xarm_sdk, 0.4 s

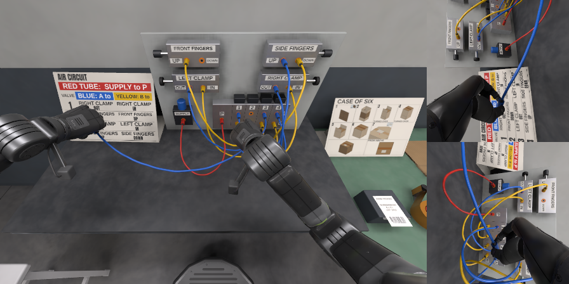R 452 -121 200, 50 -50 -71, 74 67 5, 3, tips 14 33 125, 16 58 126, 7 45 63, -10 43 55, -22 42 51. L 478 375 229, 54 44 -71, -67 74 -5, 2, tips 14 -34 124, 16 -59 126, 6 -45 62, -10 -43 56, -22 -42 51. Base. Head 0 48. Camera 82 -2 619, 66 0 -75, 0 -100 0
right.set_servo_cartesian([451.8, -120.5, 199.9, 175.7, 44.6, 128.9])
right.set_gripper_position(27)
right.move_thumb(13.6, 33.5, 124.7)
right.move_index(16.4, 57.8, 125.7)
right.move_middle(6.6, 45.3, 62.5)
right.move_ring(-9.9, 43.2, 55.5)
right.move_little(-21.8, 42.0, 50.9)
left.set_servo_cartesian([478.1, 374.7, 228.8, -176.0, 44.5, -135.1])
left.set_gripper_position(21)
left.move_thumb(14.3, -34.5, 123.9)
left.move_index(15.6, -58.9, 126.2)
left.move_middle(6.4, -44.8, 62.1)
left.move_ring(-10.0, -43.1, 55.8)
left.move_little(-21.9, -41.7, 51.0)
base.move(0.0, 0.0, 0.0)
head.move(0.0, 48.0)

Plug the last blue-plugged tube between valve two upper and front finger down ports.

right.set_servo_cartesian([443.0, -117.3, 203.9, 175.3, 44.9, 128.7])
right.set_gripper_position(0)
right.move_thumb(15.9, 47.8, 120.5)
right.move_index(18.3, 43.8, 120.9)
right.move_middle(6.5, 45.1, 63.1)
right.move_ring(-10.0, 43.5, 55.3)
right.move_little(-21.4, 42.0, 50.9)
left.set_servo_cartesian([468.9, 377.7, 232.0, -175.4, 44.7, -134.8])
left.set_gripper_position(0)
left.move_thumb(15.5, -47.6, 119.8)
left.move_index(18.0, -45.4, 121.2)
left.move_middle(6.3, -44.8, 62.0)
left.move_ring(-10.2, -43.3, 55.6)
left.move_little(-21.5, -41.7, 51.0)
base.move(-1.4, 0.5, 0.0)
